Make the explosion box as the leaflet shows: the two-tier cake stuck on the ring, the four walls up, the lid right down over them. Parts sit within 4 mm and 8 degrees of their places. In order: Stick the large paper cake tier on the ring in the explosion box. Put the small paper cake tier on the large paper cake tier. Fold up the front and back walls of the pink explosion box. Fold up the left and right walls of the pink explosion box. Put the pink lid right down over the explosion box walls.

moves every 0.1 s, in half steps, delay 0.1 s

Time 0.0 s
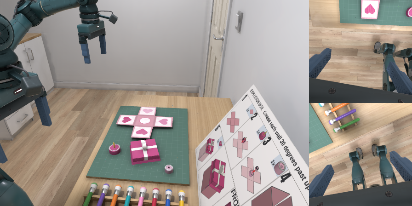C530 R433574339500600500471500404110e398545279 L442567458501600500472500404110e374530485

hold
B500501500
B501503501
B502507502
B502510503
B503513503
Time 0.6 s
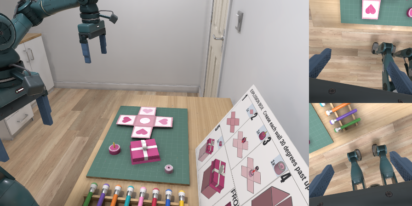C530 R434574341500600500471500404110e399545281 L442566459501600500472500404110e374530487

B504516504
B505520505
B505523506
B506526507
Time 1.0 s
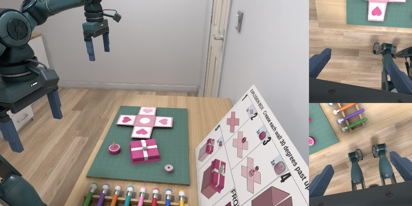C530 R439574349500600500472500404110e405545289 L445566467501600500473500404110e377530495

B506528507
B507530508
B507532508
B508534509
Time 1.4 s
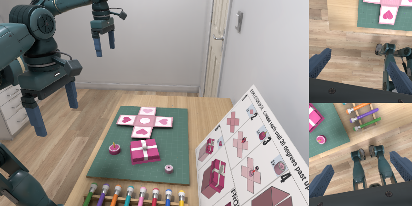C530 R445574362500600500475500403110e413545302 L448566481501600500475500403110e380530507

B508536509
B509538510
B509539510
B509540510
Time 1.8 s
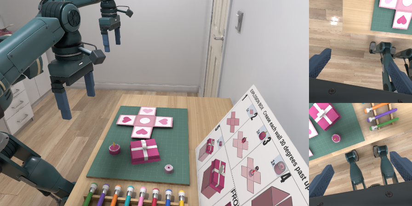C530 R453574379500600500477500403110e422545319 L453566498501600500478500402110e384530523

B509540510
B509540510
B509541511
B509541511
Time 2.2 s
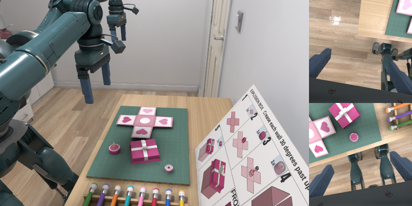C530 R461574398500600500480500402110e432545337 L457567517501600500481500402110e388530539

B509540510
B509539510
B508537510
B508536510
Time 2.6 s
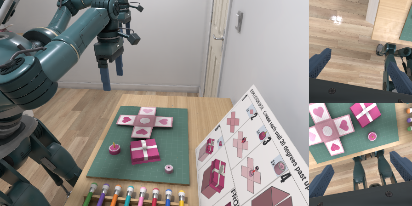C530 R468574417500600500483500401110e441545355 L461567536501600500484500401110e390530556

B508535509
B508533508
B507531508
B506529507
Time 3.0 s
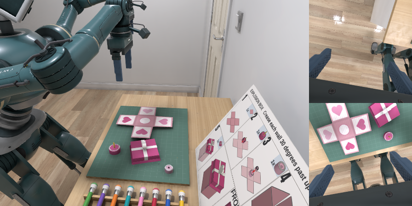C530 R474574434500600500486499401110e448545370 L464567552501600500486500401110e393530570

B506526507
B505523506
B505520505
B504517504
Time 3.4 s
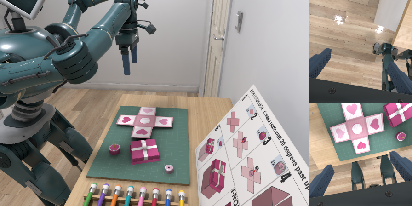C530 R478574446500600500488500401110e453545381 L466567564501600500488500401110e394530580

B503514504
B502511503
B502508502
B501504501
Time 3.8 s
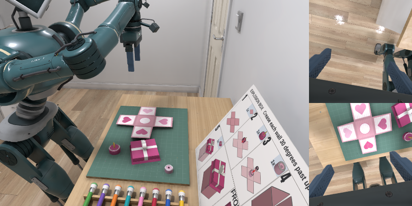C530 R480574452500600500489499401110e456545387 L466567571501600500489500401110e395530585

hold
hold
hold
hold
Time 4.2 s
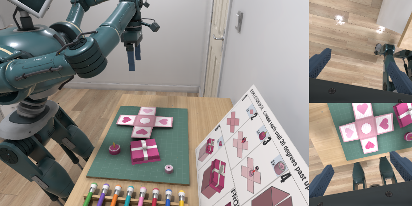C530 R480574453500600500489500401110e456545387 L466567571501600500490500401110e394530585

E499500
E484502
E455507
E421512
E393516
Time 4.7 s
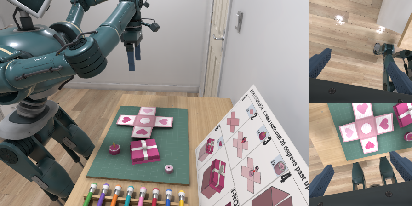C530 R480574453500600500489500401110e456545387 L466567571501600500490500401110e394530585

E381518
E387517
E412514
E447508
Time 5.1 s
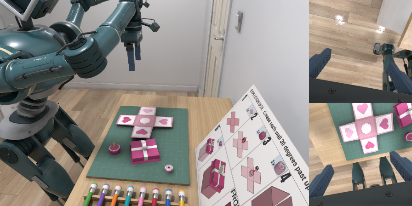C530 R480574453500600500489500401110e456545387 L466567571501600500490500401110e394530585

hold
hold
hold
hold
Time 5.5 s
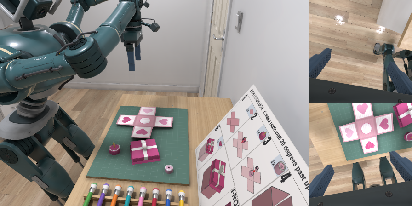C530 R480574453500600500489500401110e456545387 L466567571501600500490500401110e394530585

hold
hold
R497508488500500500460e496496486 L501530504496500501460
R492516477500500500460e490488468 L501562510492500500460
R490520470500500500460e485484458 L502590516488500501460
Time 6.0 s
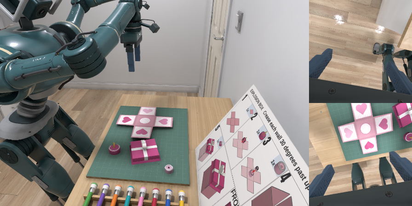C530 R479576451500600500489500401099e455544384 L466573572501600497490497401097e394534587

R490522468500500500461e483484457 L501602518484500502460
R488526462e480484454 L502610516484500502460
R487530456e479490450 L508610506484500502460
R486532452e481502449 L518604483482500503460
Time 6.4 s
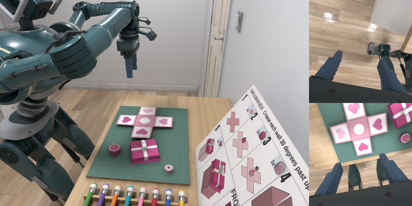C530 R477581443500600500489500401063e451541374 L467595575499599485490485402061e393543590

R486532454 L530592457480500503460
R486532454 L539564428480500503460
R486532454 L546534407482500501460
R486532452 L550512396484500500466
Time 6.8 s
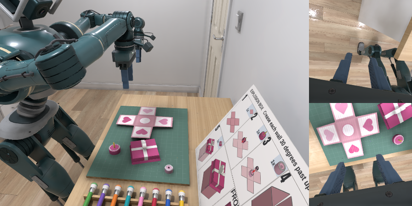C530 R473588433500600500489500401060e447545364 L475610562497596471490471405025e404557593

R486532454 L551502394486500502500
R486532454 L552496391486500502500
R486532454 L551496392486500502500
R484532453 L549496392488500501500
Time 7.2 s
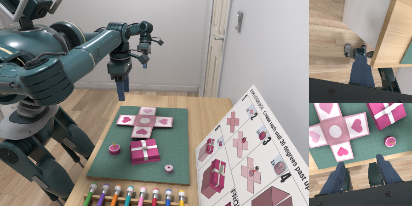C530 R470595423500600500489500401060e442549355 L486610539496592461490461408000e421581586

R484532455 L551496392487500499500
R486532454 L551496392485500500500
R486532454 L549498394486500502500
R486532452 L549496394486500502500
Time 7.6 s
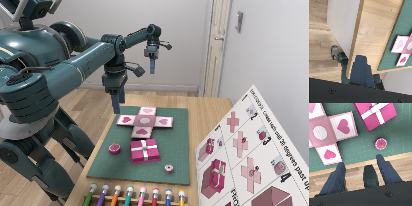C530 R467602413500600500489500401060e435554346 L497609516495588453491453412000e438591574

R486532454 L549496394486500502500
R487534458e462514466 L549496394485500500500
R488536462e466512474 L549496394485500500500
R489540466 L551496394485500500500
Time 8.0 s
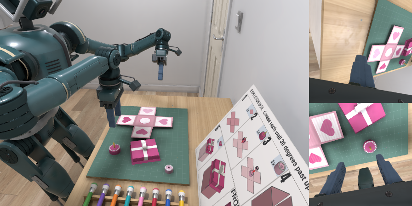C530 R464609404500600500489500401060e427557339 L507608494494583444491444418000e451595558

R491542471 L551496394488500501500
R495540481 L549496394488500501500
R497536490 L548496399485498500500
R499530496 L541498417487498499500
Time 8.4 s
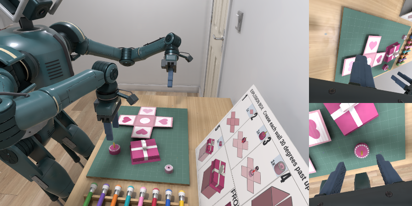C530 R463617400499600500489500401060e423561336 L517607472493577436492436424000e461594541

R499526498 L530498439492500500500
R500516500 L516498467
hold
hold
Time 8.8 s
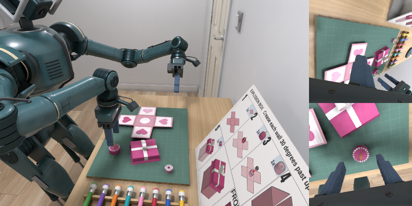C530 R463621399499600500489500401060e423563336 L521607463492575434492433426000e464593533

hold
R500516500
R500532500501500498500
R498544501
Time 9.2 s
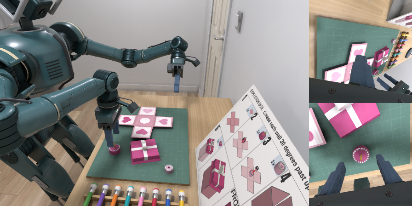C530 R463624400500600500489500401060e423564336 L522607463492575434492433426000e464593533

R498544501
R498542501
R500534500
R500520500
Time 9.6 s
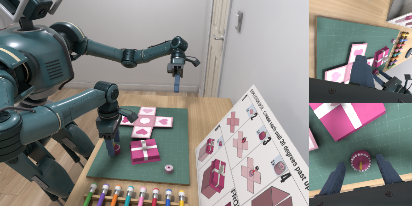C530 R462633400500600500489500401060e423568336 L522607463492575434492433426000e464593533

hold
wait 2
R500498500500498500476
hold
hold
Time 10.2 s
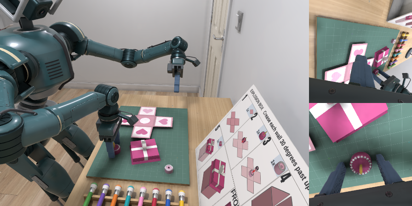C530 R462634400500600500490500401054e423568336 L522607463492575434492433426000e464593533

hold
hold
hold
R500486500
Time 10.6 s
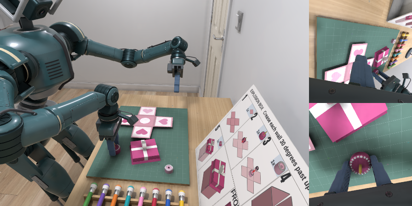C530 R462634399500600500490500401039e423568336 L522607463492575434492433426000e464593533

R500458500
R507434511 L500500500
R516426531
R531442556
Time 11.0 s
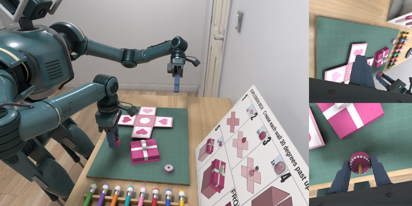C530 R464622402501600500490500401039e425564338 L521607463492575434492433426000e464593533

R545470577
R553490592
R554498598
R554500598
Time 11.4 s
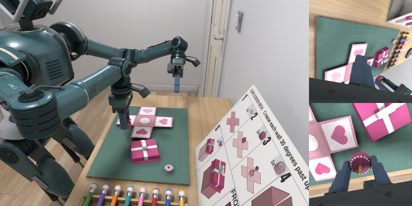C530 R474618420500600500490500401039e442563353 L522607463492575434492433426000e464593533

R554500596
R553508592
R549522584
R537538563
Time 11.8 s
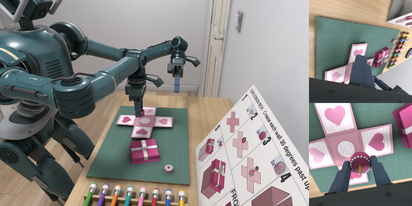C530 R485619440500600500490500401039e454564372 L522607463493575434492433426000e464593533

R518550530
R503546505
R499524498
hold
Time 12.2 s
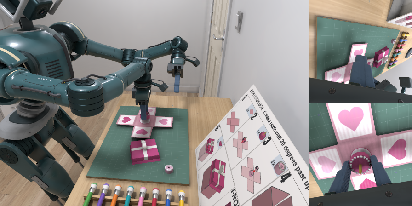C530 R487628443500600500490500401039e455568376 L522607463492575434492433426000e464593533

hold
hold
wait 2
R499504498
R497508497
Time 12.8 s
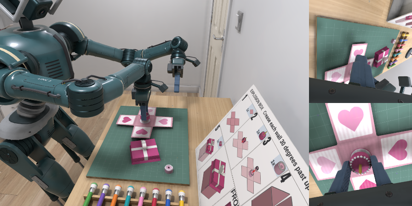C530 R487628443501600500490500401039e455568376 L522607463492574434492433426000e464593533

R498510499
R500510500
R500508500
R500506500
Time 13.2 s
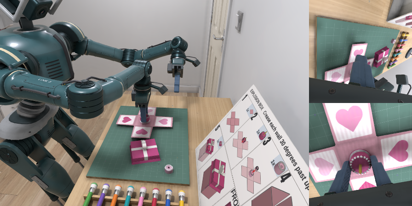C530 R487630443501600500490500401039e455569375 L522607463492575434492433426000e464593533

R500504500
R500504500
R498504501
R500504500
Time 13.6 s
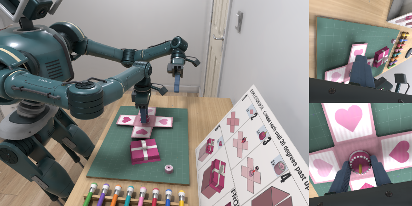C530 R487631443501600500490500401039e455569375 L522607463492575434492433426000e464593533

R500504500
R500504500
R500504500
R500506500
R500500500
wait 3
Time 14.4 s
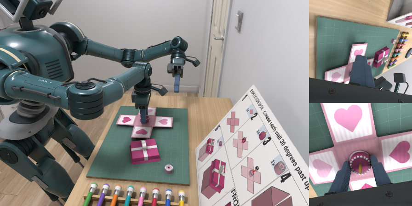C530 R487631443501600500490500401039e455570375 L522607463492575434492433426000e464593533

hold
hold
R500500500500500500507
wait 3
R500488500
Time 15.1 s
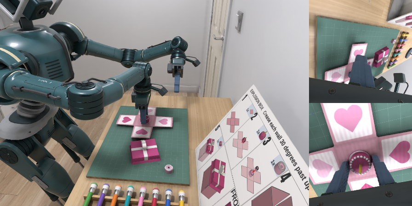C530 R487631443501600500490500401046e455570375 L522607463492575434492433426000e464593533

R500460500
R503442489
R511440464
R521458437
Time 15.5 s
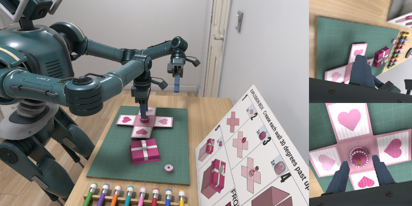C530 R488621440501600500490500401046e454565373 L522607463492574434492433426000e464593533

R529482414
R532500401
R535506396
R535506396
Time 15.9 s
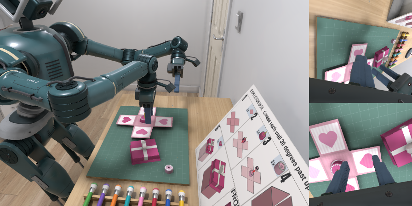C530 R494619420501600500490500401046e448564361 L522607463492574434492433426000e464593533

R535506396
R535506396500502500500
R535506396
R535506396
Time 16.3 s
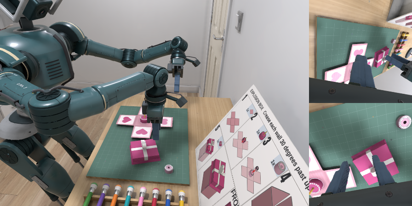C530 R501620398500600501489501401046e442565352 L522607463492574434492433426000e464593533

R536504398
R532504407
R524504426
R517504452
